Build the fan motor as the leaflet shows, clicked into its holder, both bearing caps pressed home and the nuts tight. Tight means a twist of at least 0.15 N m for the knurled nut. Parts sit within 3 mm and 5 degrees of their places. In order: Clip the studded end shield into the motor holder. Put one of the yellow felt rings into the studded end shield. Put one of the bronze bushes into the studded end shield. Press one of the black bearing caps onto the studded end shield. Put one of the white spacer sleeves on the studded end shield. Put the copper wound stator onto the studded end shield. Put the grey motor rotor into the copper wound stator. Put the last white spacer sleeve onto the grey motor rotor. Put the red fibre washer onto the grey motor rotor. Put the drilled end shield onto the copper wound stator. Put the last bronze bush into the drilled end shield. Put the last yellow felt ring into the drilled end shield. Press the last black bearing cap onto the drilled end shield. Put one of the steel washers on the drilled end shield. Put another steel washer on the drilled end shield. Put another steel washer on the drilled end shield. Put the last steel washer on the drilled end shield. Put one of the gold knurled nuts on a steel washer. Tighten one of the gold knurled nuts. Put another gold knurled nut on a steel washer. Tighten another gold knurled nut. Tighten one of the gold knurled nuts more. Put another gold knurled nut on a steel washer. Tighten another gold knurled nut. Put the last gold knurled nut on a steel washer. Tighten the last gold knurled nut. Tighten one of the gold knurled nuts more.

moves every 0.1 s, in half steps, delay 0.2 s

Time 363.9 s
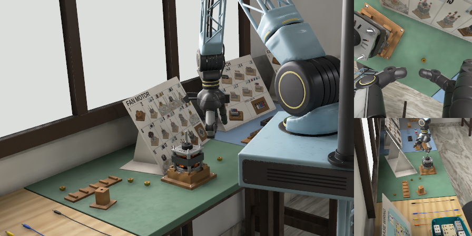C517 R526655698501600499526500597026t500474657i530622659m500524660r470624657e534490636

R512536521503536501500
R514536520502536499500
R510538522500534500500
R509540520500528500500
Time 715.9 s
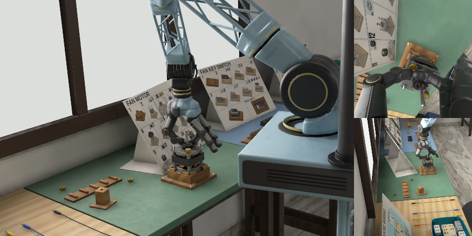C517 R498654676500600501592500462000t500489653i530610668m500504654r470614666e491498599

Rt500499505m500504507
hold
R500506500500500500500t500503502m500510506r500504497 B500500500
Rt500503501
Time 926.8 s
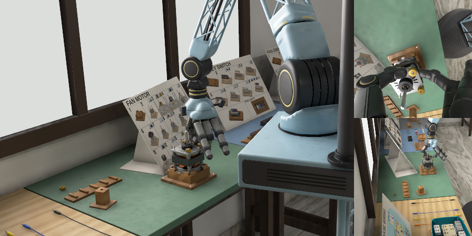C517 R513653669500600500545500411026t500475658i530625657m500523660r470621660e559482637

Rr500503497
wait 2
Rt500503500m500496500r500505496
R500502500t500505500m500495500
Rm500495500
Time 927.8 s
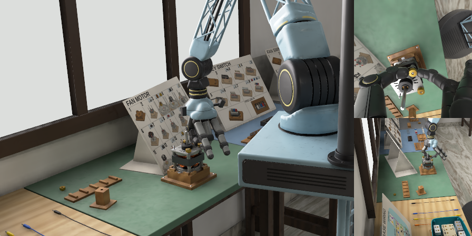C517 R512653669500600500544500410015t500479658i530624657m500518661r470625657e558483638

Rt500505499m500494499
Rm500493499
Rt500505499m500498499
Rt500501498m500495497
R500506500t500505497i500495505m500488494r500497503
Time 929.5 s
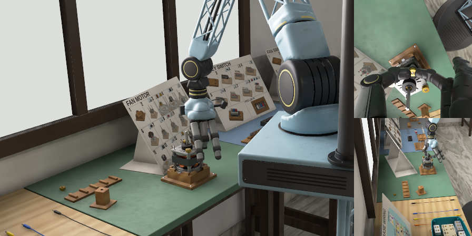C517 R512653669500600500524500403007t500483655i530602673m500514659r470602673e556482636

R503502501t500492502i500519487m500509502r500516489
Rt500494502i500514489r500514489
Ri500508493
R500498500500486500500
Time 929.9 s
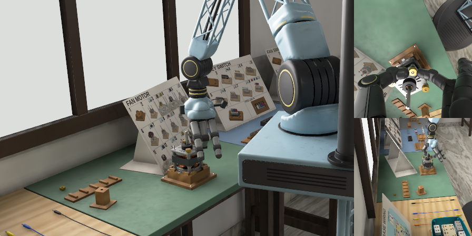C517 R512653669500600500523500403020t500477657i530619662m500521660r470619662e556482636

R500498500500462500500i500504496
R500500500500458500500
hold
hold
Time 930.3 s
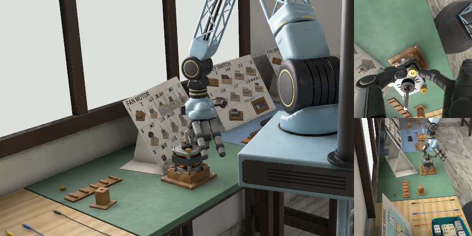C517 R513653669500600500543500410025t500475658i530622660m500523660r470624657e559482638

R500498500
hold
hold
hold
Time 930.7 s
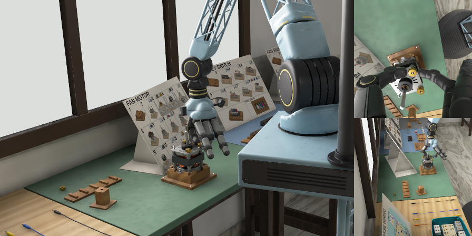C517 R513653669500600500544500410025t500475658i530622660m500523660r470624657e559482638

hold
Rt500504500i500503497m500497500
R500502500t500506500m500495500
Rm500495500
R500502500500498500500t500504500m500495500
Rt500503500m500495500
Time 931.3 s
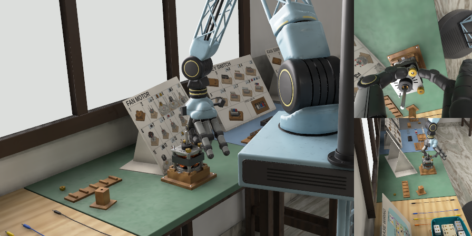C517 R513653669500600500544500410018t500478658i530621660m500519660r470624657e559483638

Rt500503500m500495500
Rt500504500m500494500
Rt500505499m500494499
Rt500505499m500493499
Rt500505499
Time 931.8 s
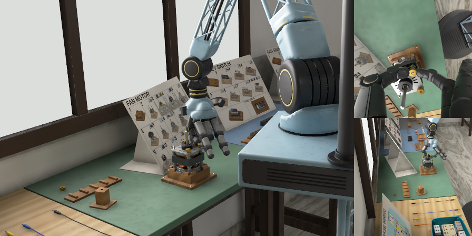C517 R513653669500600500545500411013t500481659i530621661m500516661r470624657e559482638

Rm500493499
R499506498t500505499m500492498
R499508498500514500500m500497498
R499508498500538500500t500501498m500495497
R499506498500540500500t500505497i500501499m500488494r500495504
R499504498500522500500t500509495i500497502m500482491r500493506
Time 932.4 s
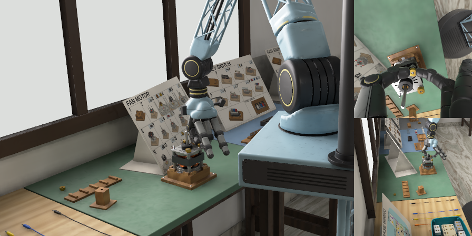C517 R513653669500600500538500407012t500481659i530621661m500517661r470624657e558482637

R500504500t500511494i500494505m500481490r500492506
Rt500510495i500494505r500492506
Ri500495503m500485493r500492506
Ri500496503r500492505
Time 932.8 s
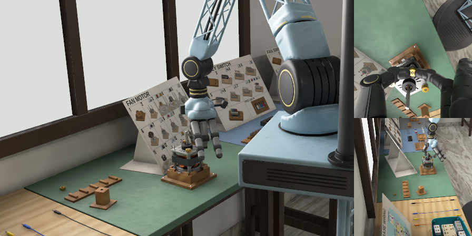C517 R512653669500600500524500403007t500483655i530613667m500513658r470615664e556482636

Rt500505499i500501499m500490496r500498502
Rt500500501i500507495m500499500r500506495
R501502502t500497501i500507495m500503501r500511492
Rt500495501i500505496m500504501r500510493
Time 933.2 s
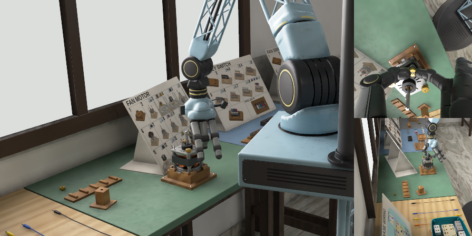C517 R512653669500600499524499403008t500483655i530611668m500514658r470611668e557482636

R502502499t500494501i500506495m500505500r500507495
Rt500495501m500504500r500504497
R500500500502496499500t500497501r500502498
R500498500502474499500t500499501i500505496m500502501
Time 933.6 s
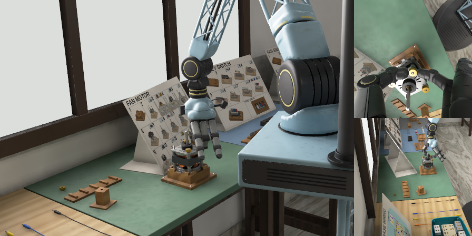C517 R513653669500600500524500403021t500476657i530615665m500520659r470623659e556482636

R500498500500456500500i500505496r500502498
R501500502500468500500i500505496
Ri500505495
R497500499
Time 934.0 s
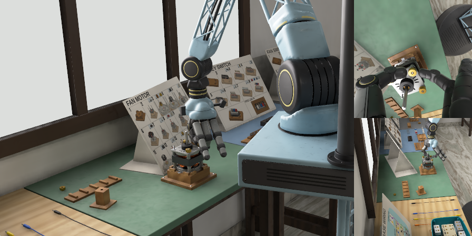C517 R513653669500600500543500410025t500475657i530620661m500523660r470622660e559482637

Ri500504496r500503497
hold
hold
hold
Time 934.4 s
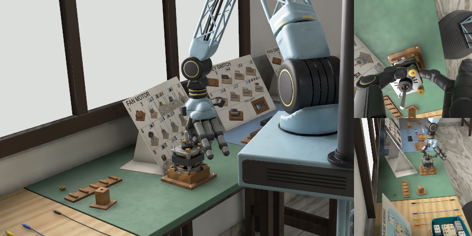C517 R512653669500600500545500410025t500475658i530621661m500523660r470623659e558482637

Rt500502500i500504497m500498500r500502498
Rt500505500m500495500
R500502500
Rt500504500m500495500r500503497
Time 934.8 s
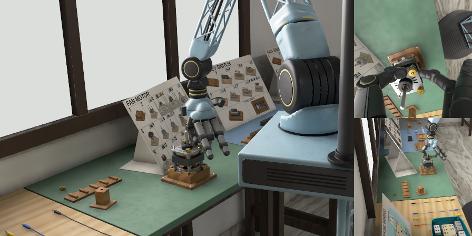C517 R512653669500600500544500410021t500476658i530623658m500521660r470621660e558482637

Rt500503500m500495500
Rt500503500m500495500
Rt500504500m500494500
Rm500494499
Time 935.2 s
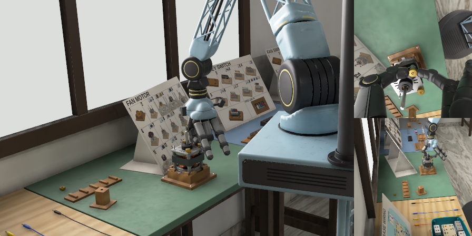C517 R512653669500600500544500410015t500479658i530625657m500518661r470621661e558482637

Rt500505500m500493499
hold
Rt500505499m500493499
Rt500505499
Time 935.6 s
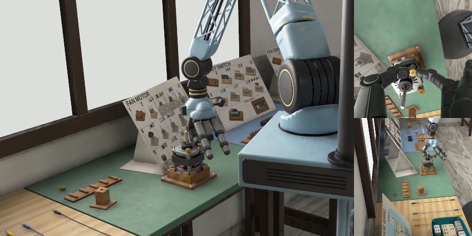C517 R512653669500600500544500410012t500481659i530625657m500516662r470621661e559482637

R500508500500504500500m500497498
R499508498500526500500
R501508497500544500500m500497498
R501506497500532500500t500505499m500498499
R501504497t500502498i500499500m500495498
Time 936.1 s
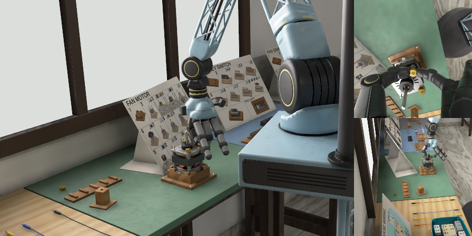C517 R512653669500600500533500405012t500482659i530625657m500517661r470621661e556482636

Rt500506496i500495504m500488494r500501499
R501504497t500510494i500493506m500483491r500497502
Ri500492506m500483491r500494505
Ri500492506m500485493r500494505
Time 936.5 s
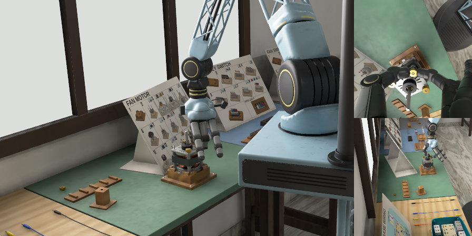C517 R513653669500600500524500403011t500482657i530622659m500516659r470619662e556482636

Rt500507498i500496503m500488495r500499500
R499502498t500501500i500503498m500496499r500505496
Rt500494502i500509493m500505502r500509493
R500502500t500492502i500510492m500508502r500511491
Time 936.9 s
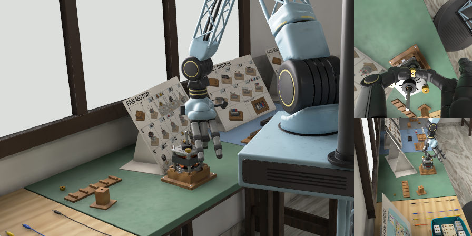C517 R513653669500600500524500403008t500483656i530614665m500514658r470612667e556482636

Rt500493502m500507502
Rt500497501m500504501
R500500500500488500500r500504497
R500498500500464500500
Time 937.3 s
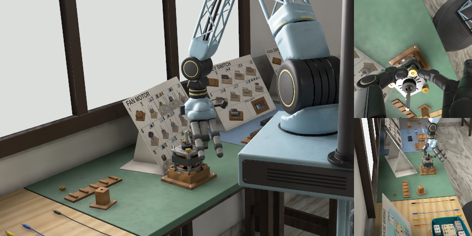C517 R513653669500600500524500403023t500476658i530624657m500522660r470622660e556482636

R500498500500460500500r500502498
R500500500500478500500
hold
hold
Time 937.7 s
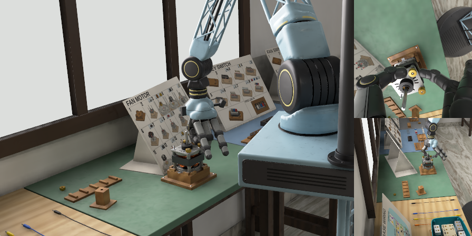C517 R513653669500600500544500410025t500475658i530624657m500523660r470625657e559483638

hold
hold
hold
hold
Rt500504500m500496500
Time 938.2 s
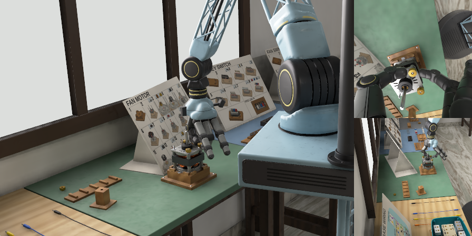C517 R513653669500600500544500410025t500475658i530624657m500523660r470625657e559483638

Rt500505500m500495500
Rm500495500
Rt500504500m500495500
Rm500495500
Rt500504500m500494500
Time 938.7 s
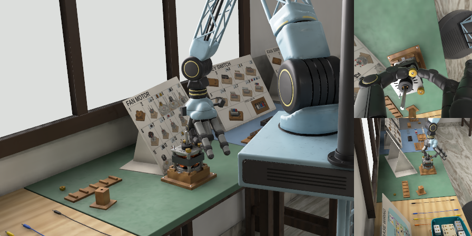C517 R513653669500600500544500410016t500479658i530624657m500518661r470625657e559483638

Rm500494499
Rt500505499m500493499
hold
Rt500505499m500493499
R500506500
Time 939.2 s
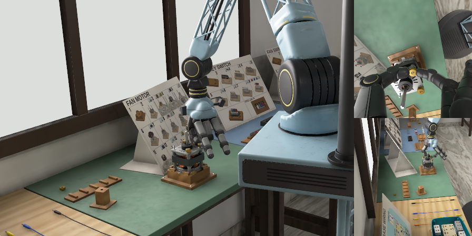C517 R513653669500600500544500410013t500480659i530624657m500516661r470625657e559482637

R499508498m500492498
R499510498500524500500t500504500m500497498
R499510498500568500500t500499500
R499508498500574500500t500503498i500497502m500490495r500497503
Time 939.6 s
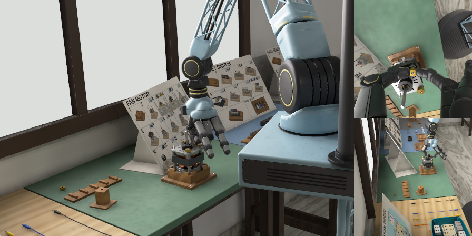C517 R513653669500600500538500407012t500481658i530624657m500516662r470625657e558482637

R499506498500542500500t500508495i500493506m500484492r500493506
Rt500512494i500492506m500480490r500493506
Rt500510495i500492506r500492506
R487506501t500508497i500492506m500485493r500492506
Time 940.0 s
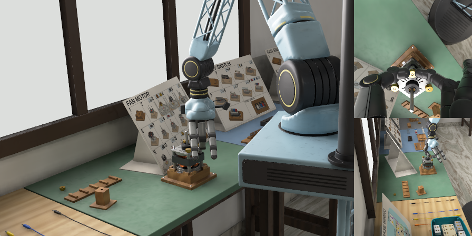C517 R514653669500600500504500400006t500483656i530619662m500512658r470619662e555481635

Ri500492505r500492506
R485502500t500505499i500496503m500490496r500496503
R482500499t500500501i500505497m500499500r500504497
Rt500496502i500510493m500506502r500510493
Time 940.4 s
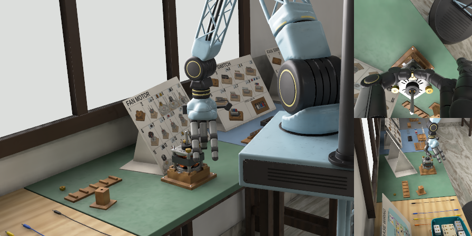C517 R515653669499600501504501400000t500485654i530610668m500509656r470611668e555481635

R478498499t500493503i500509493m500509503r500510492
R477498497t500492502i500507494m500509502
Rt500492502i500505496m500508501r500504496
R491502500499496498500i500504497r500503497
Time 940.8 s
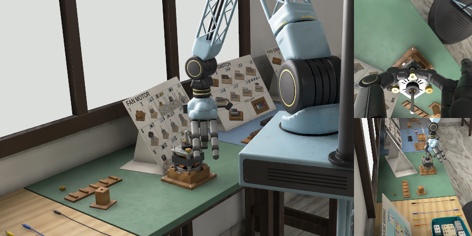C517 R513653669499600500504500400016t500479656i530620660m500518659r470621660e555481635

R500502500499478498500m500503501
R503500501500458500500t500500501i500501499r500502499e510502507
R500498500500448500500e515502509
R500498500500448500500e521504512
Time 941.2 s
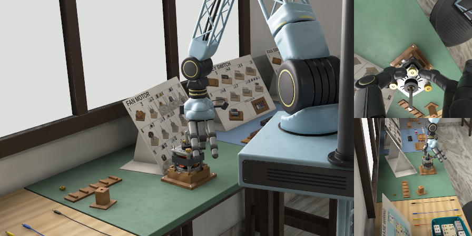C517 R512653669500600500521500402025t500474658i530624657m500523660r470624657e556482636

R501500502500466500500e515504509
Re506502504
R497500499500498500500
hold
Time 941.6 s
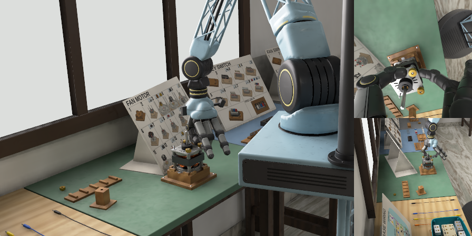C517 R512653669500600500545500410025t500475658i530624657m500523660r470625657e559482638

hold
hold
hold
R500480500t500499500m500501500
R500456500
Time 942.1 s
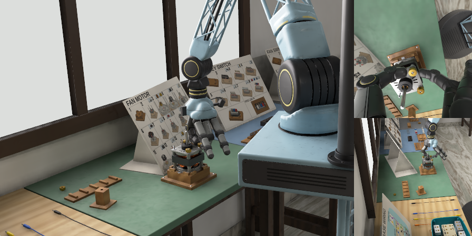C517 R512653669500600500545500411025t500475658i530624657m500523660r470624657e559482638

R498432495
R489420485500504500500
R469424470500510500500
R452440456500516500500
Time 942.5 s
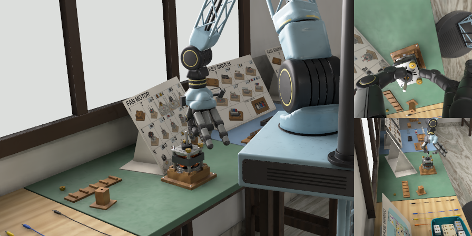C517 R511640668500600500544500410026t500474658i530624657m500524660r470624657e564475629

R434466455500518500500
R418486460498520501500
R411498468497520499500
R408502472499520498500
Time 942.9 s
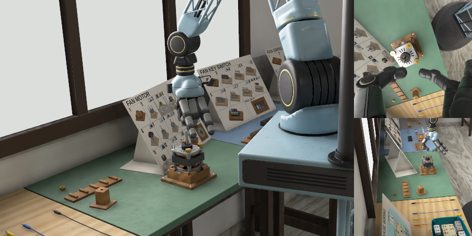C517 R498631659499600501531501405026t500474658i530624657m500524660r470624657e558471621

R409504473500520500500
R409504473501520502500
R407508479501520502500
R407514483500520500500
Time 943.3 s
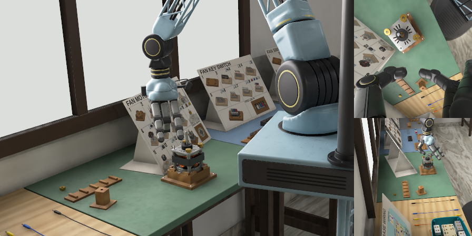C517 R478632653500600500516500401026t500474658i530624657m500524660r470624657e545474620

R405520490500520500500
R408524496501520502500
R410524499501520502500
R410526499501520502500
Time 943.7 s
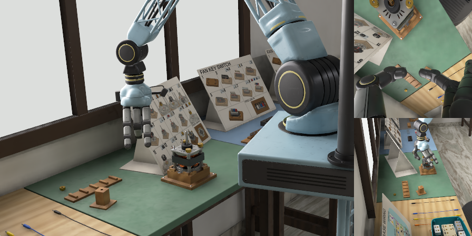C517 R458636651500600500501500400026t500474658i530624657m500524660r470624657e530481622

R408526500501520502500
R408526500501520502500
R410524499501520502500
R409526497501520502500
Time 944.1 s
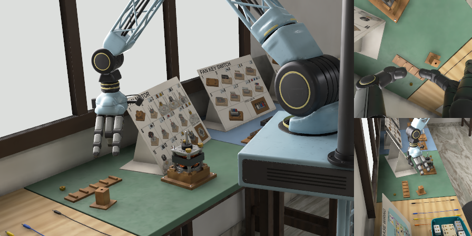C517 R438641651500600500485500401026t500474658i530624657m500524660r470624657e516491624

R410532501501518502500
R415540506501516502500
R420546512503512501500
R424552512503512501500
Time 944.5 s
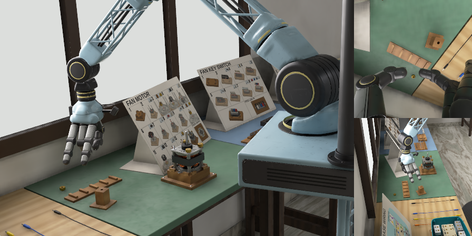C517 R419648651500600499471500404026t500474658i530624657m500524660r470624657e502504624

R424554512501512502500
R425556514501510502500
R432564515501508502500
R444570512501506502500
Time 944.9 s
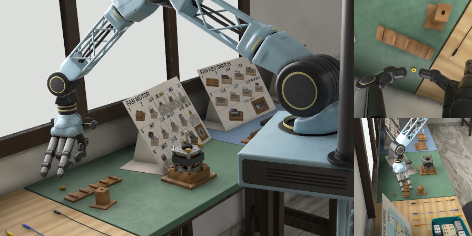C517 R402660654501600500463500407026t500474658i530624657m500524660r470624657e489521625

R460562509
R478546505
R493524503
R498510501
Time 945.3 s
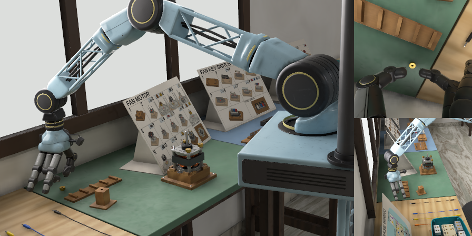C517 R393673656501600500460500408026t500474658i530624657m500524660r470624657e481536625

hold
R500498500
hold
hold
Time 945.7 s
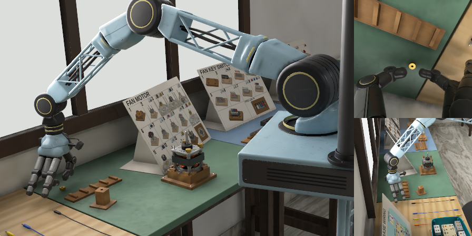C517 R392674656500600500461500408026t500474658i530624657m500524660r470624657e481537625

hold
R500512500
R503524501
R501528502
R500524500
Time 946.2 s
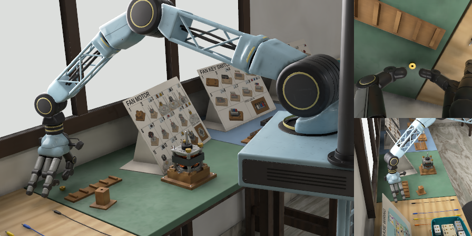C517 R393675656500600500461500408026t500474658i530624657m500524660r470624657e481539626

R500520500
R500514500
R500508500
R502504499
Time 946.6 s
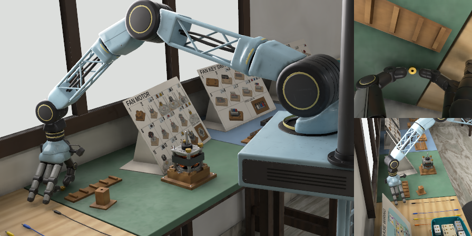C517 R392681656500600500461500408026t500474658i530624657m500524660r470624657e480542626

hold
hold
hold
Rt500504500m500496500
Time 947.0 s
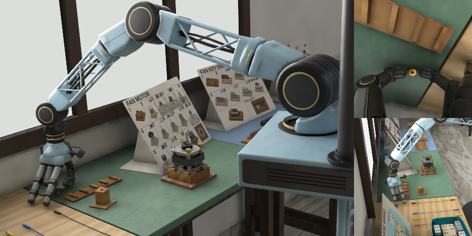C517 R393681656500600500461500408026t500474658i530624657m500524660r470624657e480542626

R502500499t500506500m500495500
Rm500495500
Rt500504500m500495500
Rt500498500m500499500
Rt500500498i500498502m500496497r500499501
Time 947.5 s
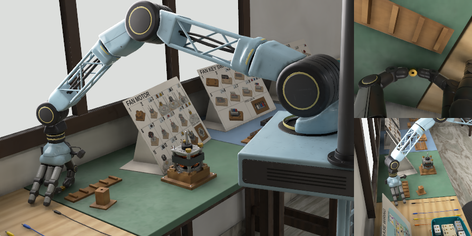C517 R393681656500600500461500408017t500479658i530624657m500519661r470624657e480542626

Rt500503497i500493506m500493495r500495504
Rt500505497i500493506m500491495r500491507
Ri500492506m500493497
Rt500506498i500492506m500493498r500492506
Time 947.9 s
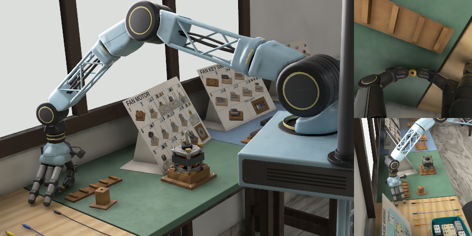C517 R393681656500600500461500408015t500478657i530620661m500517659r470621660e480542626

Ri500492506m500493498r500492506
Ri500492505m500492497r500492505
R501502502502502499500i500492505r500492505
Ri500492505m500491496r500492505
